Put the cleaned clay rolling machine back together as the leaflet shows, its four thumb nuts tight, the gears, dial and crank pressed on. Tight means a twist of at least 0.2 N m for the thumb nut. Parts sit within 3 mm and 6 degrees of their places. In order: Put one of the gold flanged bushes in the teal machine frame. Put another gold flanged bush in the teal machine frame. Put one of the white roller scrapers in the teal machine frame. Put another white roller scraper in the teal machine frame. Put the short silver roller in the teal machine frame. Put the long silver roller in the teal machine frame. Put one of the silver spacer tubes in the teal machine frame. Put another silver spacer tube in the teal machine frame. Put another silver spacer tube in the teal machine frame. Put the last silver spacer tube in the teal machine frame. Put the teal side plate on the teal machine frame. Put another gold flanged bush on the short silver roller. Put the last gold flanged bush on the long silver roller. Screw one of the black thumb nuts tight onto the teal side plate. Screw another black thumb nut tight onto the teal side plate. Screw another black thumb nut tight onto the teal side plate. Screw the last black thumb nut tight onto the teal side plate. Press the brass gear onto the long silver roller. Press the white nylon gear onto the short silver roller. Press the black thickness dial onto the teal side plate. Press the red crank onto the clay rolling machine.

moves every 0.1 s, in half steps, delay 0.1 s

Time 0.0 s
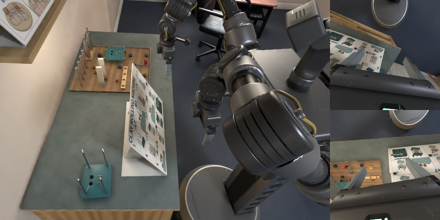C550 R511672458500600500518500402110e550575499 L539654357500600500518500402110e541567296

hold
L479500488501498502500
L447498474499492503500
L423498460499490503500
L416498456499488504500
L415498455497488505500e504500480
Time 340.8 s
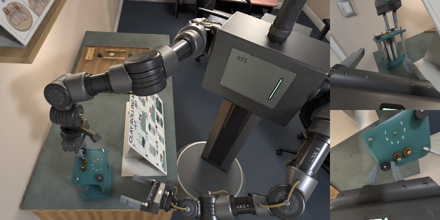C550 R435689353500600499494499400032e493601363 L479699324405500531526550583110e603671305

R502500501502390501500e500498500
R500500500500396500500
R500500500500420500500
R500500500500448500500
R500500500500474500500
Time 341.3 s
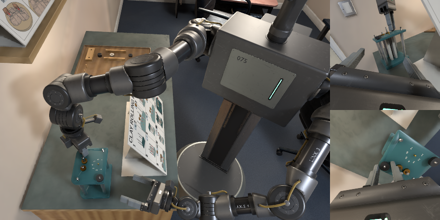C550 R435689353500600500575500434032e493602363 L479699324405500531526550583110e603671305

hold
hold
R499498502500500500468
hold
hold
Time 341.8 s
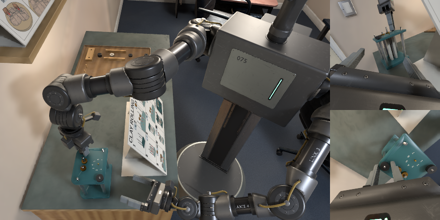C550 R435689353500600500583500444032e493603363 L479699324405500530526550583110e603671305

hold
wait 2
R502500501500502500500
R502500501500512500500
R502500501500526500500
R502500501500548500500e499486502
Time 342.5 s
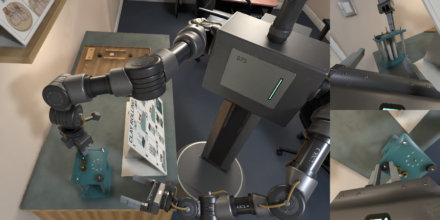C550 R435689353500600500581500441024e493603363 L479699324405500530526550583110e603671305

R500502500500570500500
R502502501500582500500
R502502501500584500500
R502502501500582500500e497478507
R500500500500582500500
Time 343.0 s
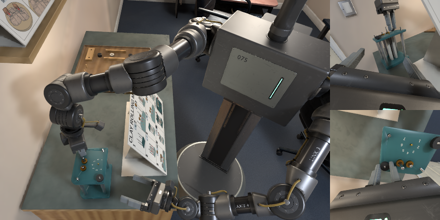C550 R435689353499600500534500406024e493599363 L479699324405500530526550583110e602670305

R502500501500584500500
R502500501498582499500
R502500501498582499500
R502500501498584499500
R502500501500582500500
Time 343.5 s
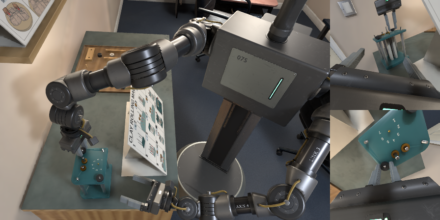C550 R435689353499600500463500407024e492594365 L479699324405500530526550583110e603670305

R500500500500582500500
R500500500498584499500e497500501
R500500500498584499500
R500500500500582500500e501504498
R500500500500584500500
